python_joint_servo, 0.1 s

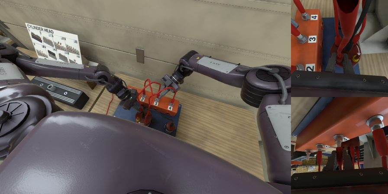R joints 87 0 -121 54 -57 65 7, 437 67 969, -64 44 -64, -56 -83 0, 15. L joints 85 76 -120 125 -36 11 37, 314 143 948, -5 -64 -76, -100 9 -1, 17. Torso joints 827. Base. Camera 115 27 1519, 44 18 -88, 38 -93 0
right.servo_j([1.511, 0.008, -2.108, 0.948, -0.989, 1.130, 0.113])
right.gripper.move(0.015)
left.servo_j([1.479, 1.320, -2.093, 2.190, -0.625, 0.194, 0.648])
left.gripper.move(0.017)
torso.move(0.827)
base.move(0.000, 0.000, 0.000)

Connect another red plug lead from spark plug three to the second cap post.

right.servo_j([1.501, -0.004, -2.121, 0.929, -0.982, 1.133, 0.112])
right.gripper.move(0.000)
left.servo_j([1.462, 1.302, -2.098, 2.172, -0.614, 0.190, 0.644])
left.gripper.move(0.000)
